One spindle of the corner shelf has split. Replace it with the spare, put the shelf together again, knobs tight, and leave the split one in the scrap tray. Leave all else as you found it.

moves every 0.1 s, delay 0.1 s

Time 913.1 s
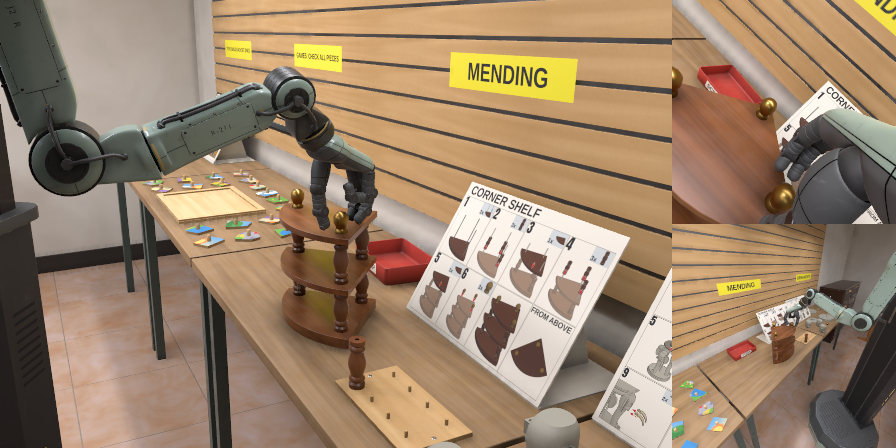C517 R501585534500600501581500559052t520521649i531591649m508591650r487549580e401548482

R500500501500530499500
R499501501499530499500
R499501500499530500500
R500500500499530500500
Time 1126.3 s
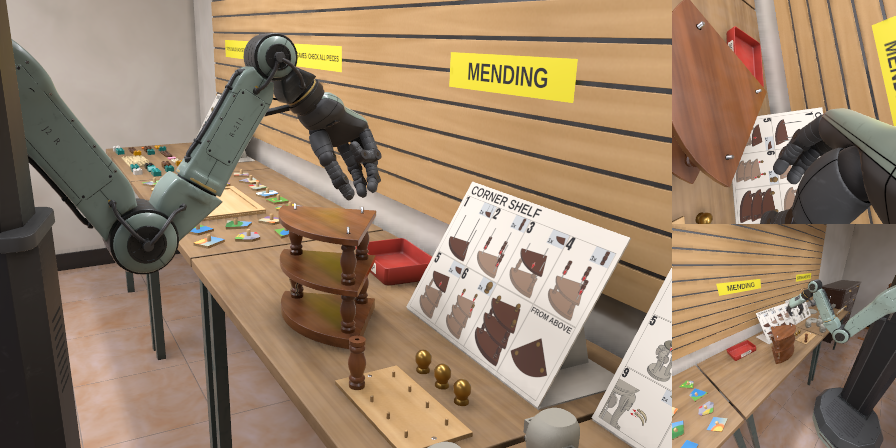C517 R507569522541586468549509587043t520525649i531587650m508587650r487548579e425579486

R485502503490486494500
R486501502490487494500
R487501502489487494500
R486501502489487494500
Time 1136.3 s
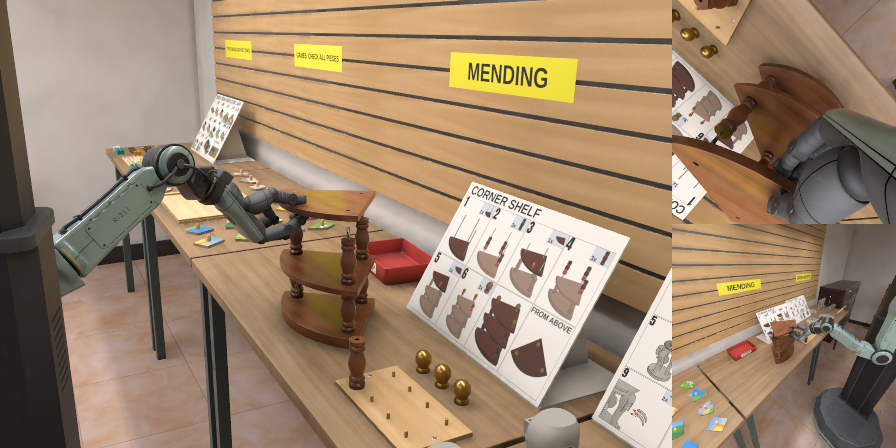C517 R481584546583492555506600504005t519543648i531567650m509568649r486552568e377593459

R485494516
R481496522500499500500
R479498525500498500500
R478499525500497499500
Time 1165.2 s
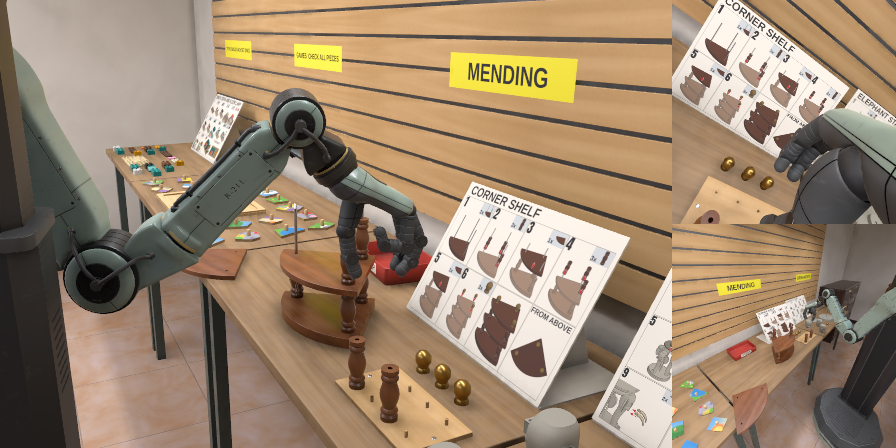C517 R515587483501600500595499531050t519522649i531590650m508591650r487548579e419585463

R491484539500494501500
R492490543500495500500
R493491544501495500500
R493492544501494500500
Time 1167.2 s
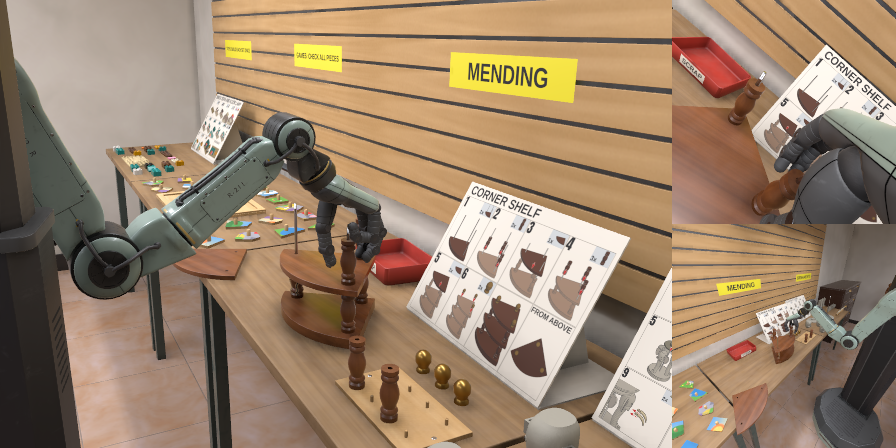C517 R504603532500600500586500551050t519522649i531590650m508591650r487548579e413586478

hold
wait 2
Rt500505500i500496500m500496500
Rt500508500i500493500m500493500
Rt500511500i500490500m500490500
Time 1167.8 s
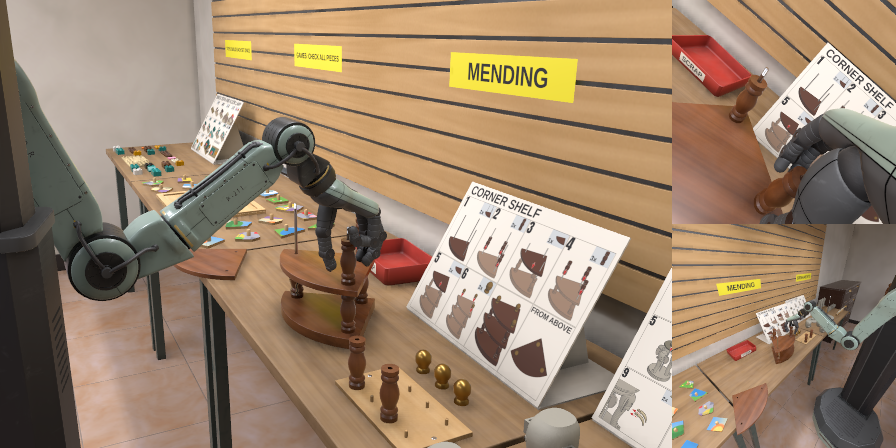C517 R504604532501600500586499551048t519522649i531589650m508590650r487548579e412586478

Rt500511500i500489500m500489500
Rt500504500i500494500m500495500
Rt500503500i500496500m500496500
Rt500502499i500498499m500498499
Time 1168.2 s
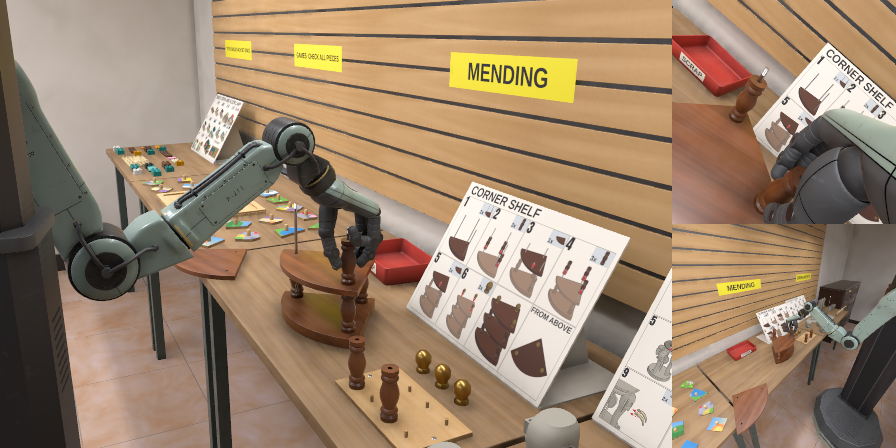C517 R504604532501600500586499551024t519534649i531577650m508578650r487548579e412586478

Rt501512497i499493498m500493498r500501498
Rt500501500i500499500m500499500r500500501
Rt500504499i500498499m500498499r500500499
Rt501512497i499494499m499494498r500500497
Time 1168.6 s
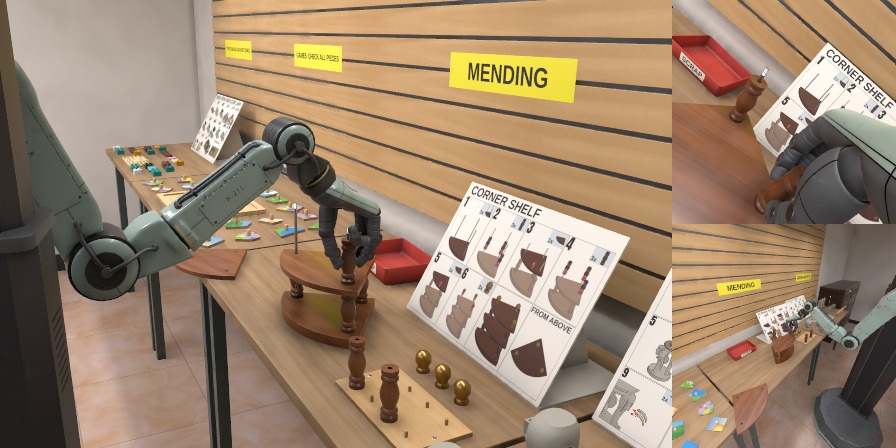C517 R504604532501600500586499551020t520536648i531575650m508576650r487549578e412586478

Rt502516495i499493498m499493497
Rt501514496r500500496
Rt501512497m500494498r500500497
Rt501510498i499495499r500500497
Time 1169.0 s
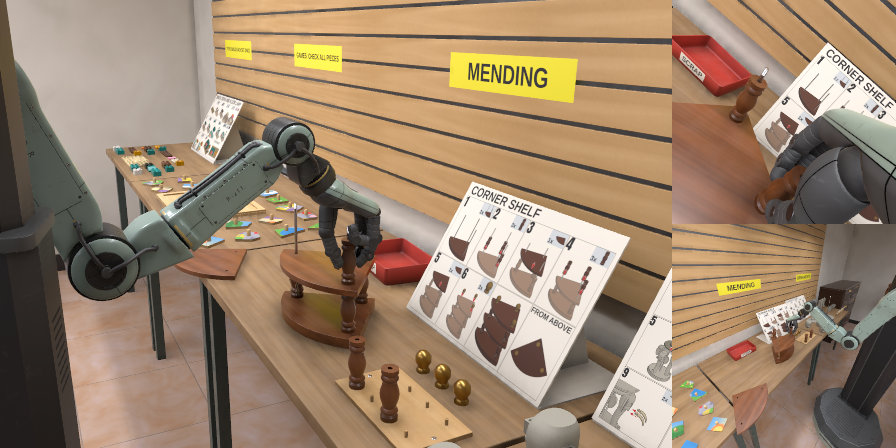C517 R504604532501600500586499551018t520538648i531574650m508575649r487549575e412586478

Rt501509498m500495499r500501497
Rt500507498i500496499m500496499r500501497
R499497500t500504499i500498499m500498499r500501497
R500493500t500503499r500501498
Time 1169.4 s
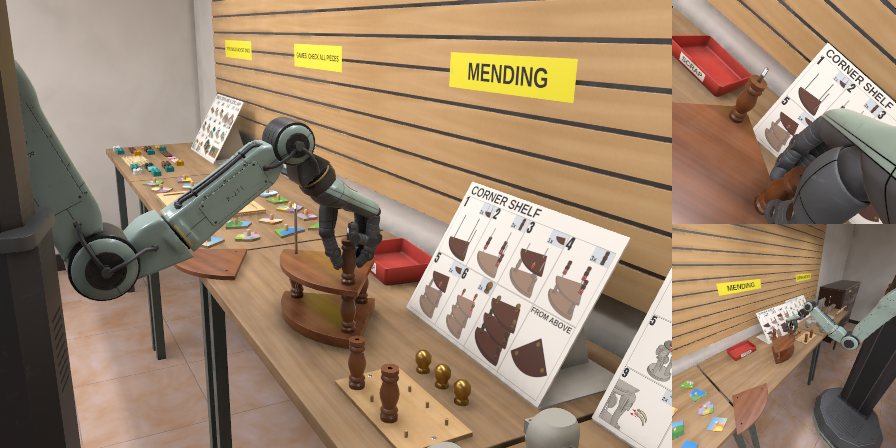C517 R504604532501600500586499551019t519537648i531574650m508575650r487550571e412586478

R500489500t500502500i500499500m500499500r500501500
R500484500t500502500r500500502
R500481500t500503500r500499503
R500480500t500503499i499499500
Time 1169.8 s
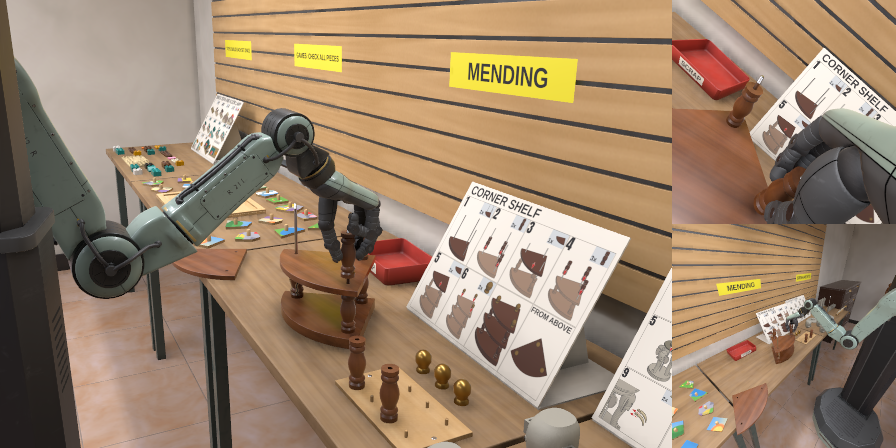C517 R504599532501600500586499551021t519536649i531574650m508576650r487550570e414585478

R500480500t500502499i499500500m500499499r500499502
R500481500r500500502
R500481500t500501500r500500502
R500481500r500500502
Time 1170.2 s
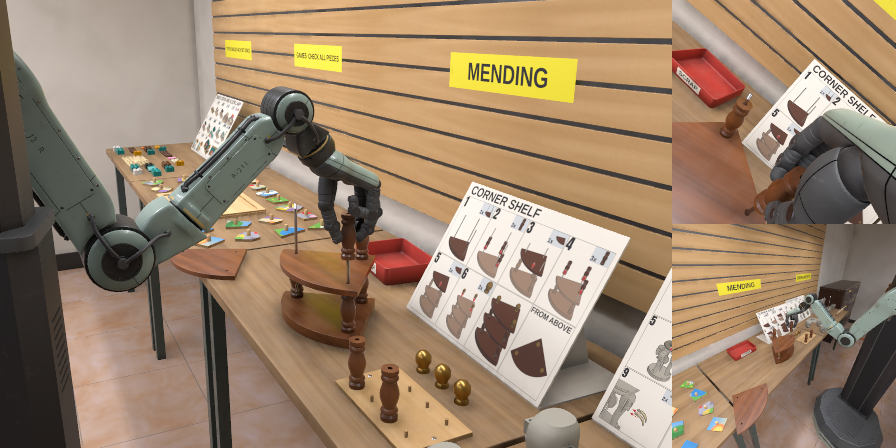C517 R504591532501600500586499551021t519536648i530575650m508576650r487549573e418583480

R500480500t500503499i500498499
R499479500i500499499
R499480500t500503500
R500480500t501505499i500498499m500497499r500500499
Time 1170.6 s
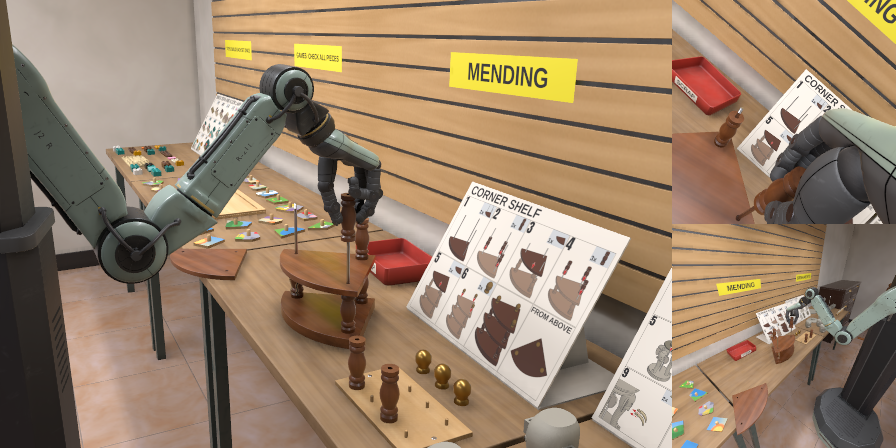C517 R504582532501600500586499551021t519536648i530575650m508576650r487549575e422581483

R500483500t501509498i500496499m500495498r500500498
R500487500t501510497i500495499r500500497
R499492499t501508498r500500497
Rt500506499i499496500m500496499r500501497
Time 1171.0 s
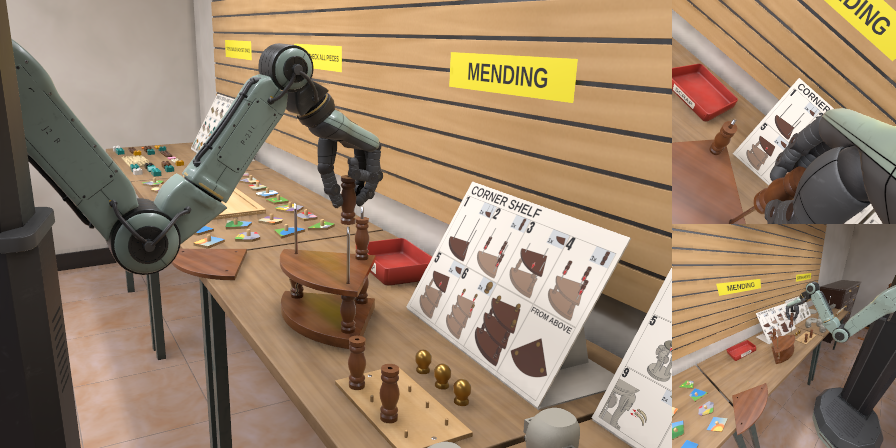C517 R504574532501600500586499551019t519537648i531574649m508575649r487549573e426578485

R500499500t500505499i499497500r500501497
Rt500504499i499498499m500497499
Rt500504499i500499499m500498499r500501500
R501498498t500502500m500499500r500500502
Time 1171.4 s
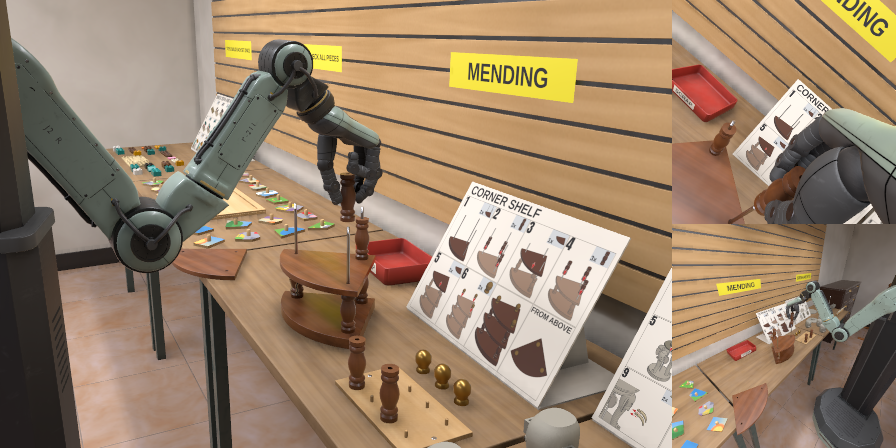C517 R504573532501600500586499551019t519536649i531574650m508575650r487550570e427578485

R504494493i500499500r500499503
R509495484500502500500i499500500r500499504
R514503473500504500500t501502499
R518510465500505500500r500499503
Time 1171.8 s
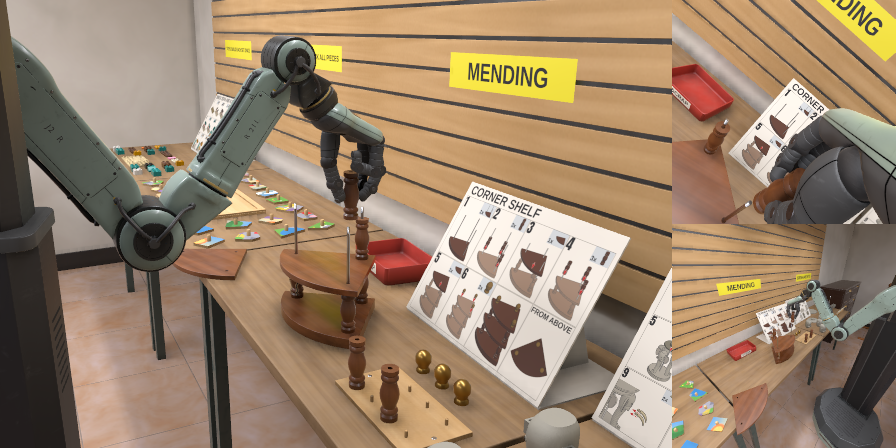C517 R506572528501600500587499550021t519536649i531574650m508576650r487549573e428577484

R519511462500505500500i500499500
R518511463500504500500r500500502
R518512464499504500500t500504499
R518512464499505500500i500498499m500498499r500500499
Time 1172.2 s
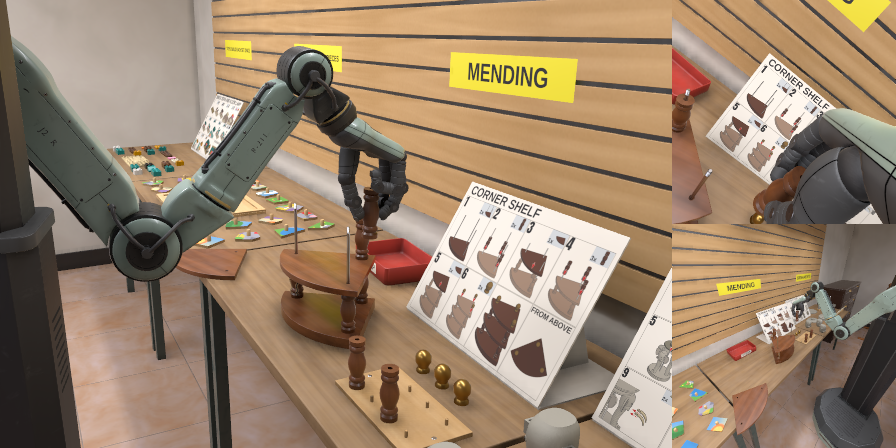C517 R514577512500600501590500544021t520535648i530575650m508575650r487549576e429578476

R519512464500505499500r500500498
R518514464500505499500
R516517465500505500500t500506499i500498500m499497499r500501498
R514523470500504500500t500508499i500497500m499496499r500501497
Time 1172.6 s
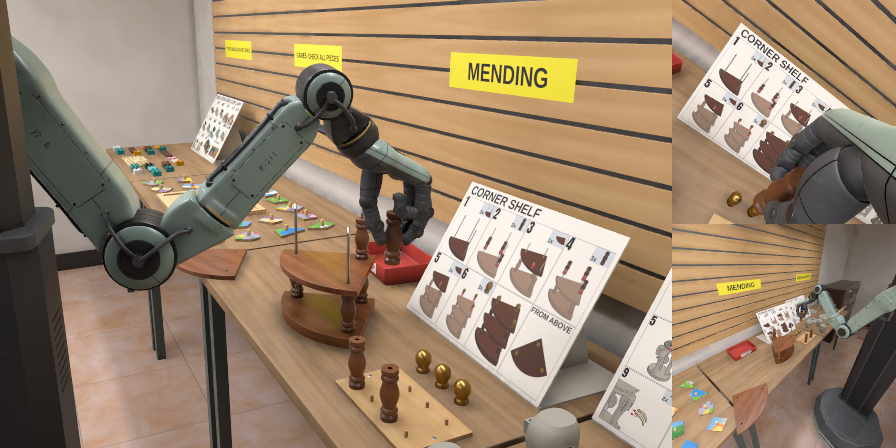C517 R523582496500600500593500537020t520536648i531574649m509575650r487549574e430579469

R511530478t500508498r500501497
R507536487499501499500t500506499r500501497
R504540493t500504499m500497499r500501497
R501542496t500503499i499498499r500500499
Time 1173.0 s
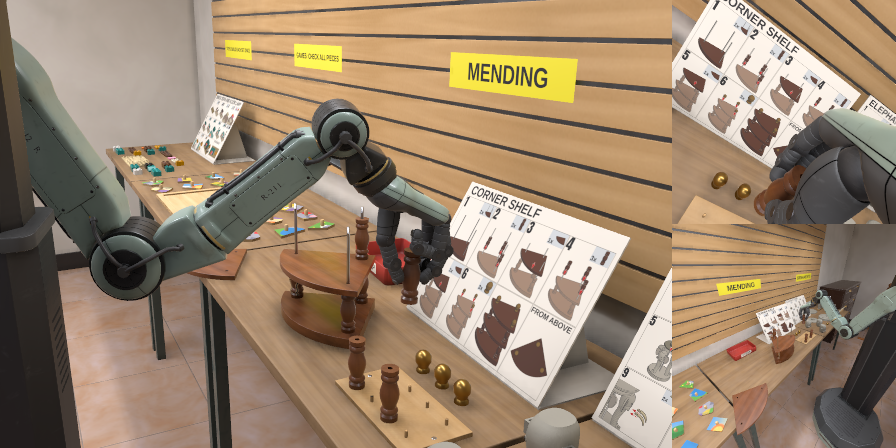C517 R528595486500600500594500533019t520537648i531574650m508575650r487550571e427581465

R501542497t500502499i500499499m500498499r500499502
R500543499r500499503
R500542500t500502500m500499499r500499504
R500537500
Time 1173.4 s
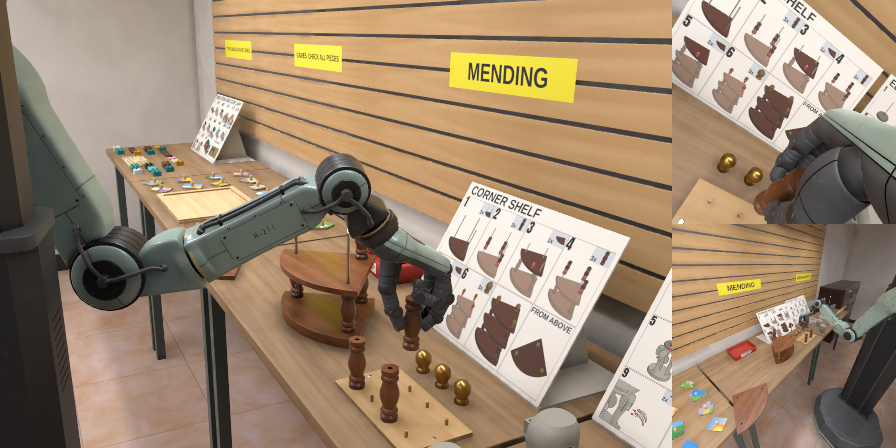C517 R529614484500600500594500533020t519536648i531574650m508575650r487550572e421584464

R499528501t500505499m500498499
R499518501r500500499
Rt500503499r500500499
hold
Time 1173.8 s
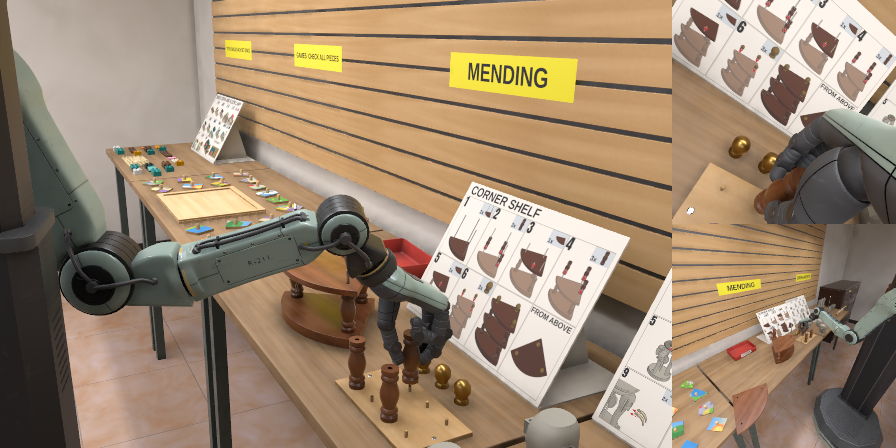C517 R529628484500600500594500533020t519536649i531574649m508575650r487549574e418585464

Rr500500501
R500500500t500504499
Rt500505499i499498500r499500500
Rt500506499m500497499r500500498
R500503502r500501498
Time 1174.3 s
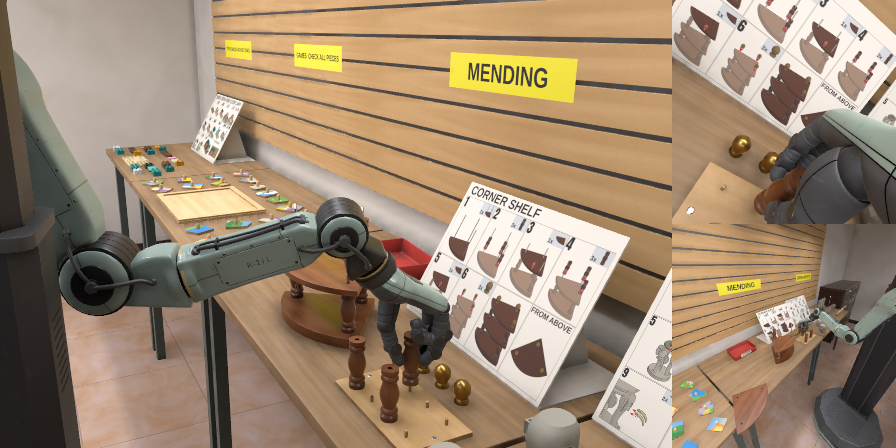C517 R529628484500600500594500533020t519536648i531574650m508575650r487549574e417585463

R499505503t500504499r500501498
R499504502t500503499m500498499
R500501501t500502500i500499500r500499501
Rm500499500r500499502
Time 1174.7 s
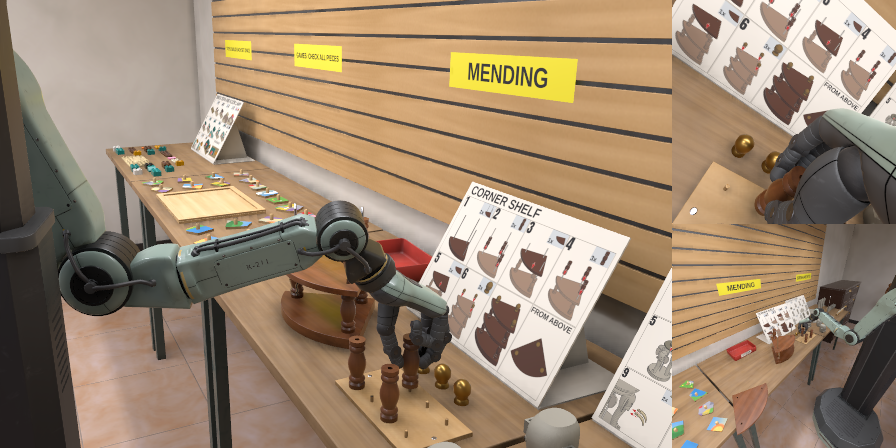C517 R529629485501600500594500533020t519536648i530574650m508575650r486550571e417586464

Rt500502500r500499503
Rr500500503
hold
R500500501t500501500r500500502
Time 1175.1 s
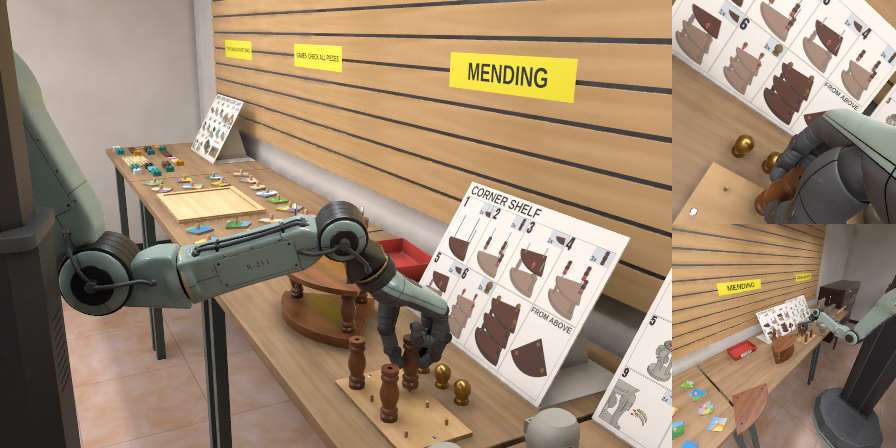C517 R529629485500600500594500533021t519536649i531574650m508576650r486549575e417585464

hold
Ri500500499
R500499501r500500501
Rt500502499
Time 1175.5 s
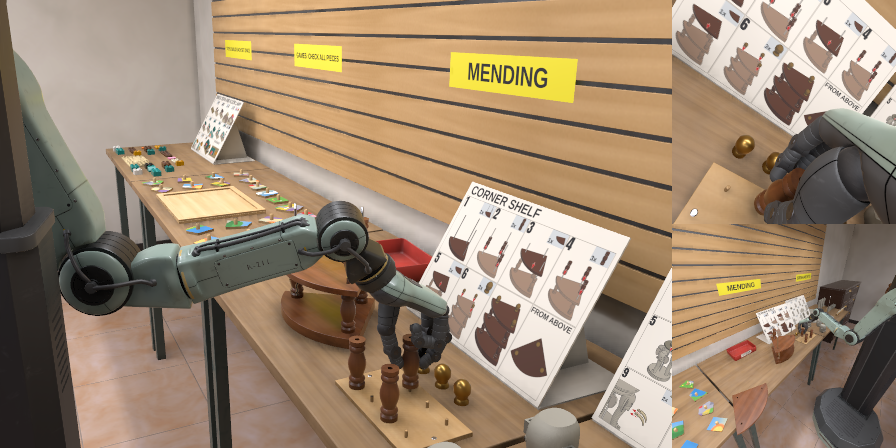C517 R529629485500600500594500533021t519535649i531574650m508575650r486549576e417585464

hold
hold
R499499499
R499499498t500505499i500498500m500498499r500500499
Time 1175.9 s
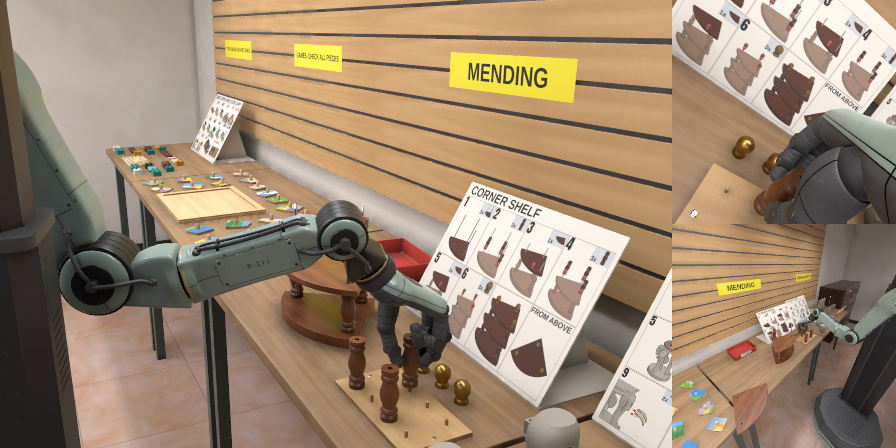C517 R529629485501600500594500533021t519535649i531575649m508575650r486549577e417585464

Rt501506499i500497500m500497499r500500497
Rt501506499
Rt500505499r500500497
Rt500503499i499499499m500498499r500501497
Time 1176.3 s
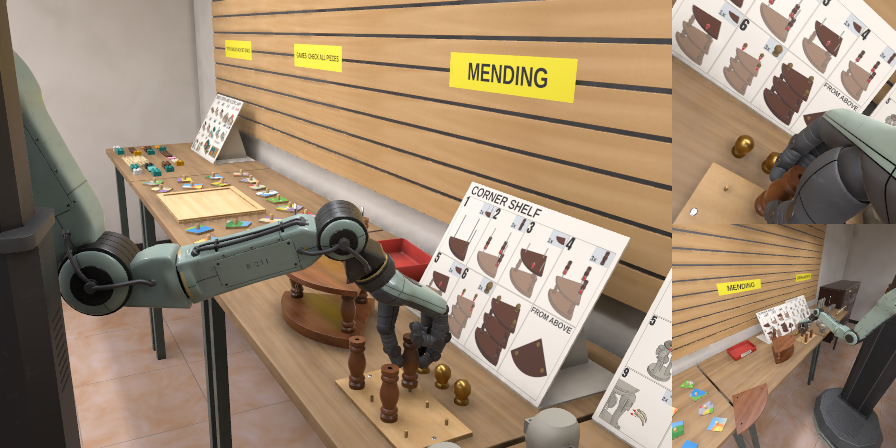C517 R529629485501600500594500533020t519536649i531574650m508575650r486549574e417586464

Rt500502500i499499500r500500499
Rm500499500r500500501
Rt500502500i500499500r500499502
R500501501r500500502
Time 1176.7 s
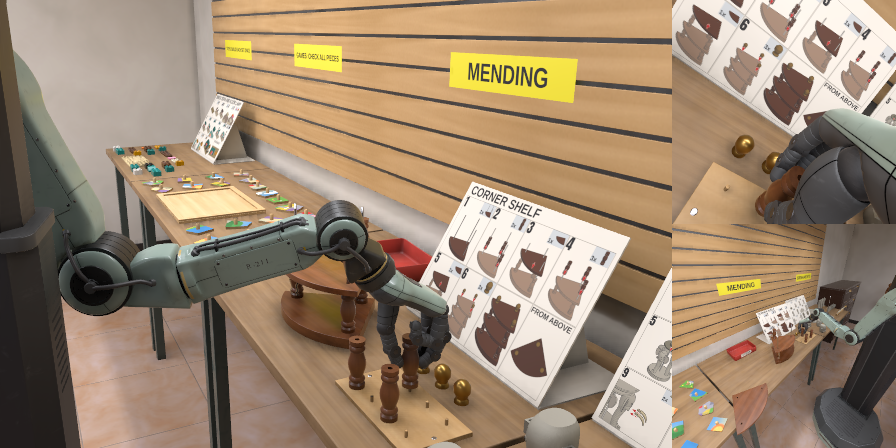C517 R529629485500600500594500533021t519535649i530574650m508575650r486549573e417586464

R500502501t500502499r500500502
R500502500r500500502
R500502500
R499502500t500501500r500500501
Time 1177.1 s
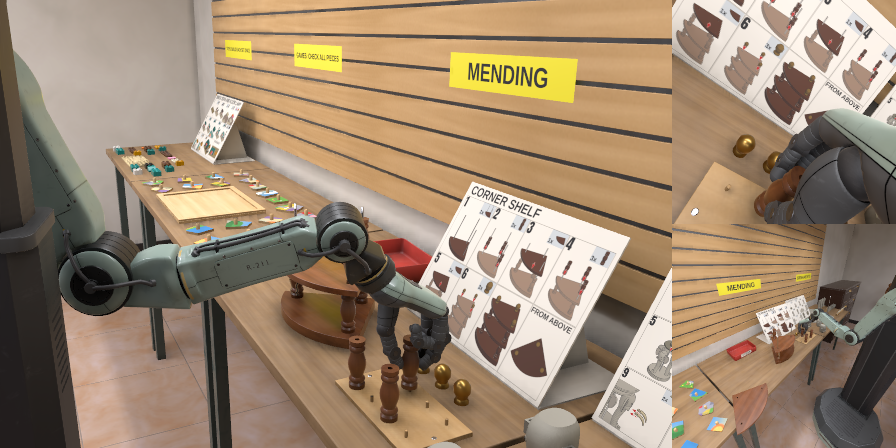C517 R529630485500600500594500533021t519535649i531574650m508576650r486549576e417586464

R499502500r500500501
hold
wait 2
R500500500
R500501500
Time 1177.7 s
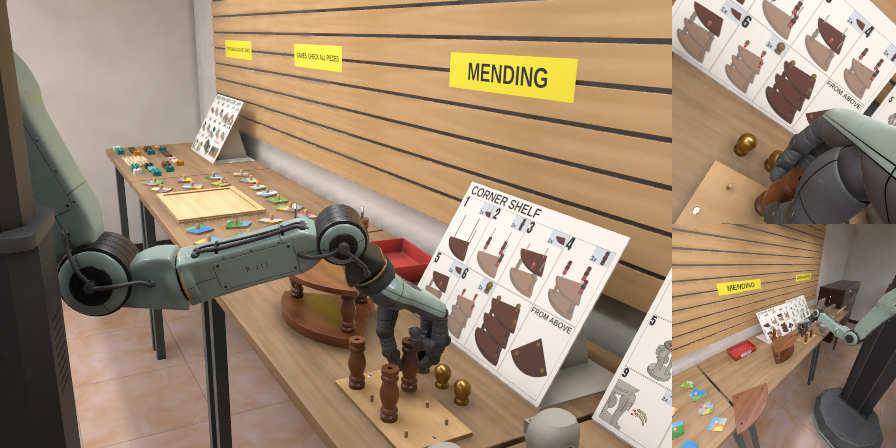C517 R529631485500600500594500533021t519535649i531574650m508575650r486549577e417586464

R500502500
R501503500
hold
R500501500
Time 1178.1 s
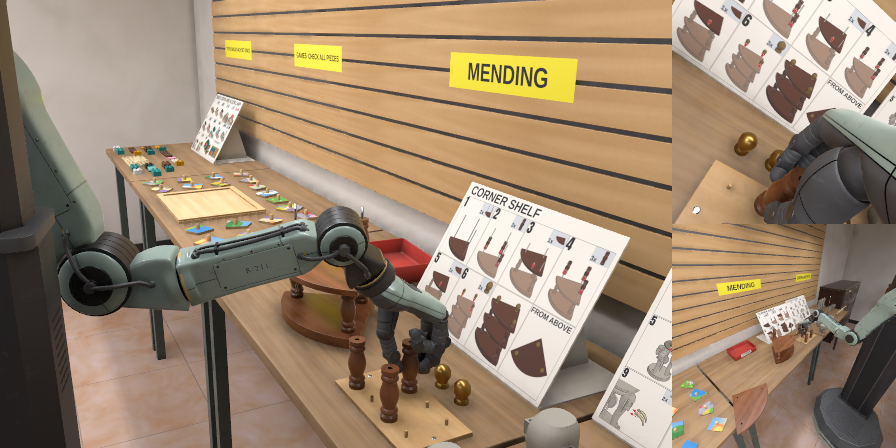C517 R529632485501600500594500533021t519535649i531574650m508575650r486549577e417586464

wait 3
Rt500501500i499500500
Rt500499500i500499500m500499500
Ri500501500m500501500
Rt500499500
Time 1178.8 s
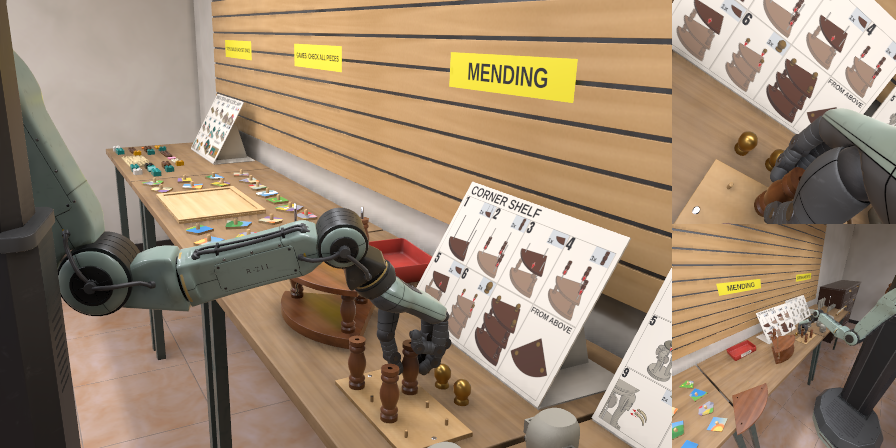C517 R529632485501600500594500533021t519534649i530574650m508575650r486549577e417586464

Rt500499500i500502500m500502500
Rt500498500i500502500m500502500
Rt500495500i500506500m500506500r500500501
Rt500493500i500509500m500508500r500500502
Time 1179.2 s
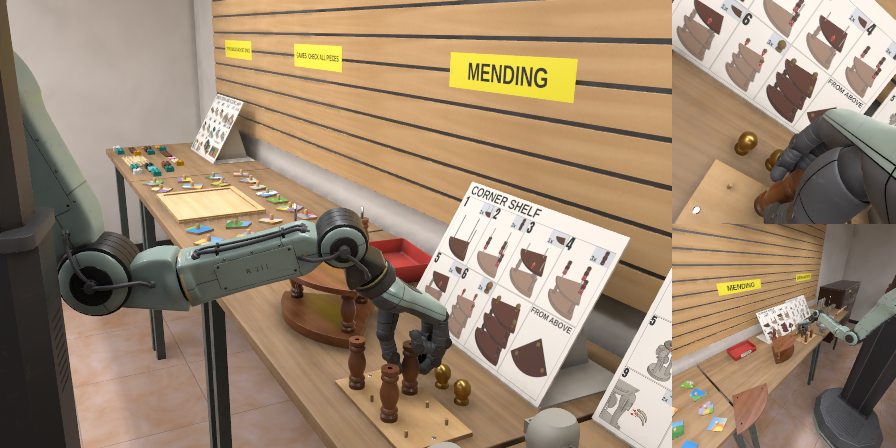C517 R529632485501600500594500533025t519533649i530576650m508577650r486549577e417586464

Rt501491500i500511500m500510500r500499502
Rt501493500i500510500m500509500
hold
Rr500500501
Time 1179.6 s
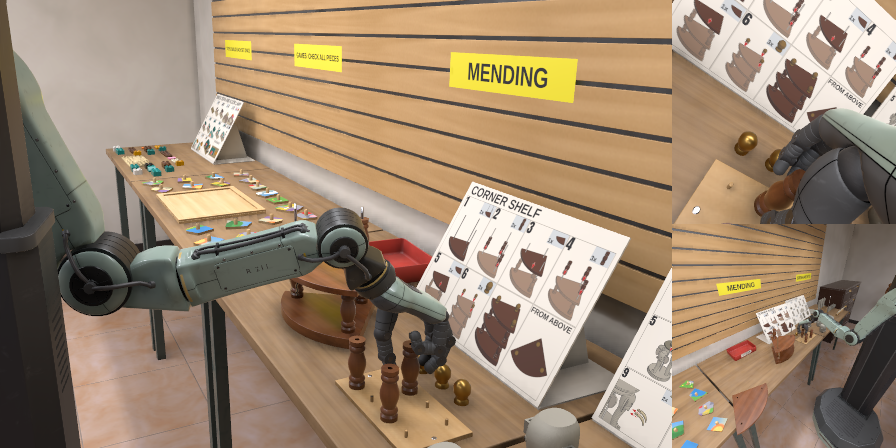C517 R529632485501600500594500533045t519524649i530587650m508588650r486548579e417586464

hold
hold
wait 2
R500490501
R499479501
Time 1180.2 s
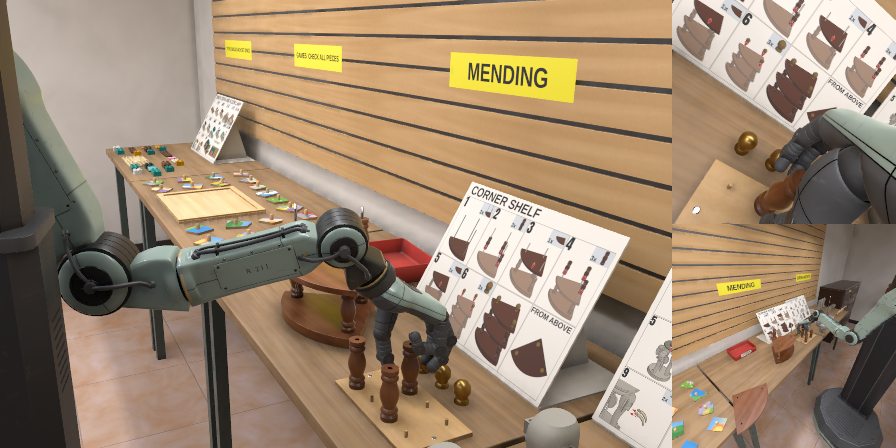C517 R529631485500600500594500533050t520522649i530590650m508591650r486548580e417586464

R500468500
R500461501
R501457506
R501458511500498501500
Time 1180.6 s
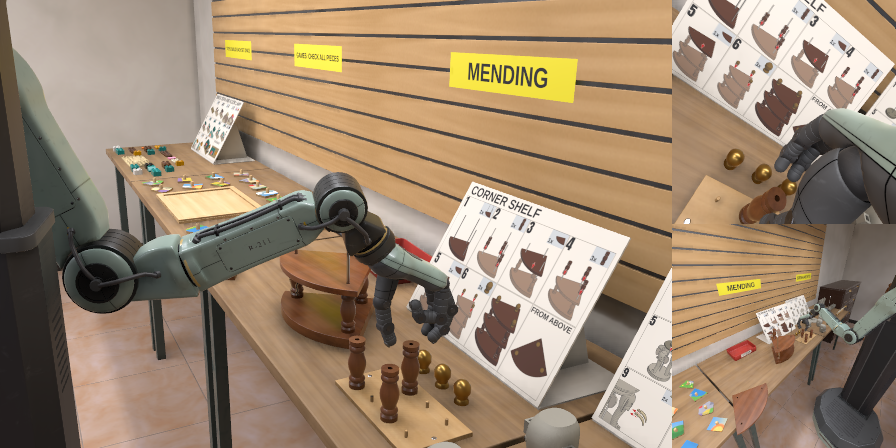C517 R529616486501600500594499533050t520522649i530590650m508591650r486548580e419585464

R501459517500497501500
R500460521500497500500
R499461522500497500500
R498461521500497501500
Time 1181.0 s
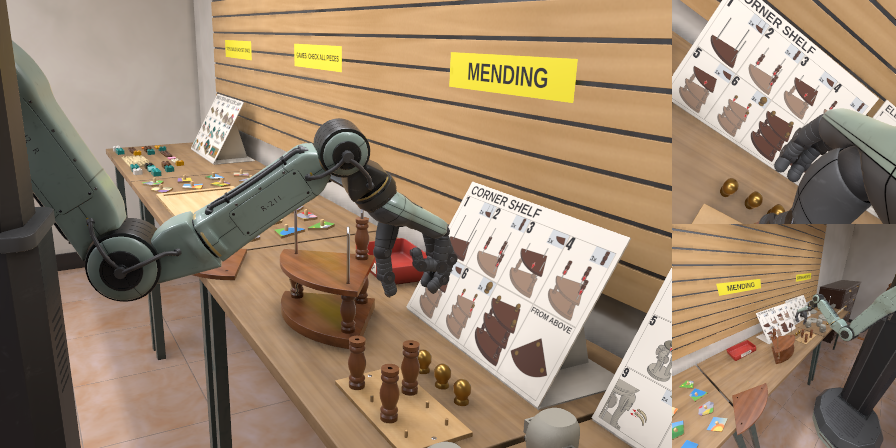C517 R529598494501600500593499537050t520522649i530590650m508591650r486548580e426581467

R499461521500497501500
R500463522500497501500
R498470529500497501500
R495477536501497500500
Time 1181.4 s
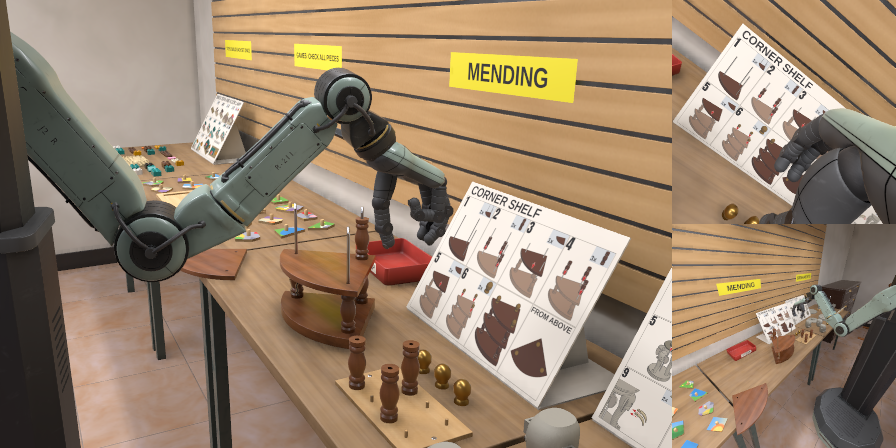C517 R528582504500600500591500541050t520522649i530590650m508591650r486548580e434576472

R492487540500497500500
R490494542500498500500
R488498543500498500500
R487498542500498500500
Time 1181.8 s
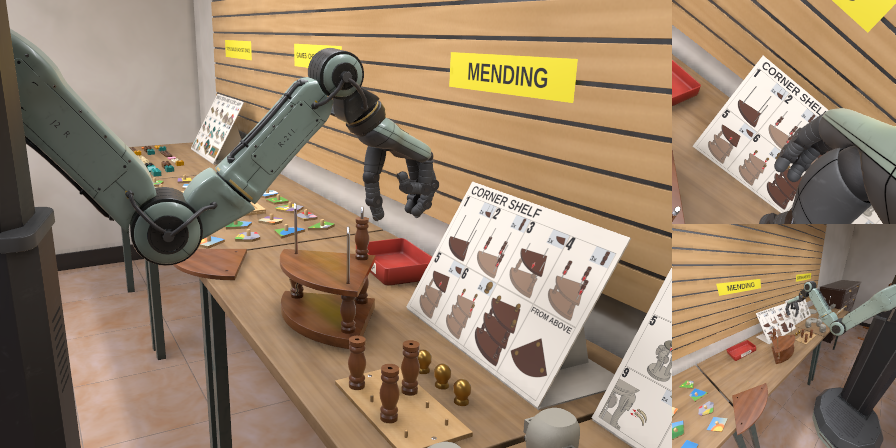C517 R524577522500600500590500544050t520522649i530590650m508591650r486548580e436573480

R487498542501498500500
R488498543501497500500
R489498543
R490498542500498500500
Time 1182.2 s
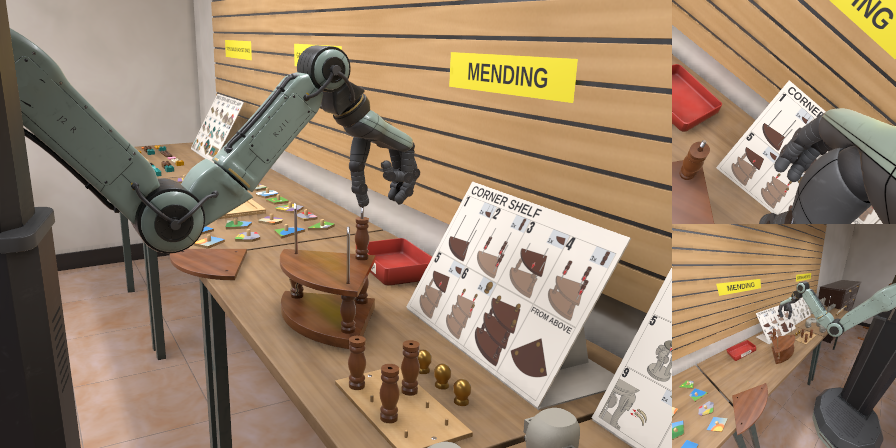C517 R518576541500600500588500548050t520522649i530590650m508591650r486548580e434572489

R489500542500498500500
R489502542501498500500
R490510537501498500500
R492517530500498499500
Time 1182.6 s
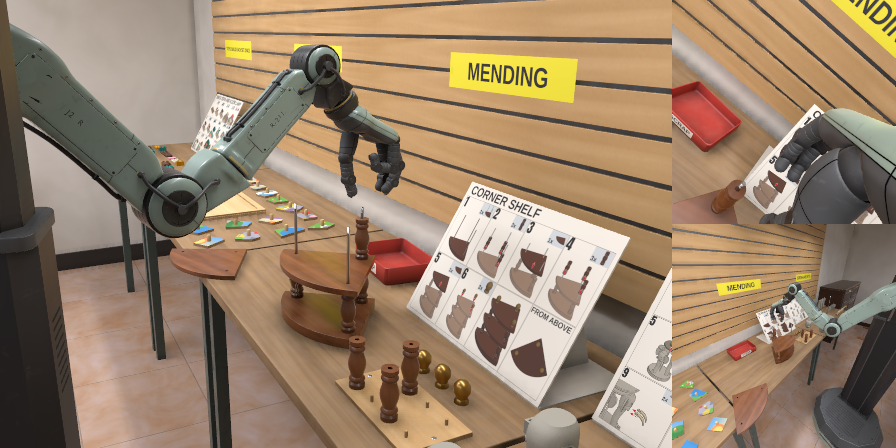C517 R514577560500600500587500550050t520522649i530590650m508591650r486548580e433569499

R495518518
R498516506
R500519499501500500500
R500524499
